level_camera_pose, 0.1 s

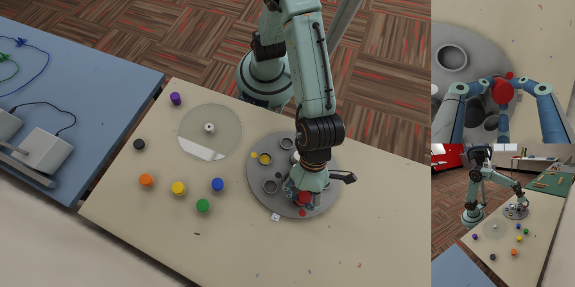R 220 647 118, 10 92 -38, -73 -19 -65, 33, tips 0 -26 147, 18 11 145, -23 14 146. Base. Camera 703, -5 91 42, 100 6 0
R555662279510592462427481435033t500500500i500500500m500500500 B500500500

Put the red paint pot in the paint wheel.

R555663279510592461427481435019t500514494i489495496m517486491
